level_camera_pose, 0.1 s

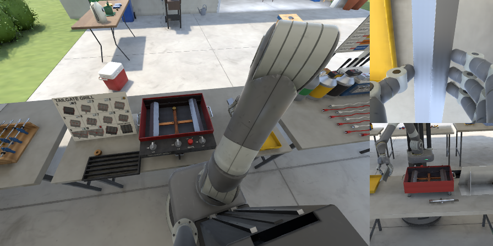R 353 625 503, 0 100 0, -99 0 -13, 51, tips 0 -38 175, 30 36 178, 0 36 178, -30 36 178. Base. Head -15 55. Camera 774, 0 82 57, 100 0 0
R588656376500600500401500487051t500500500i500500500m500500500r500500500 B500500500 E500500

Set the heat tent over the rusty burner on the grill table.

R589666376501600500401501487036t500514497i500492499m500492499r500493499 E499500
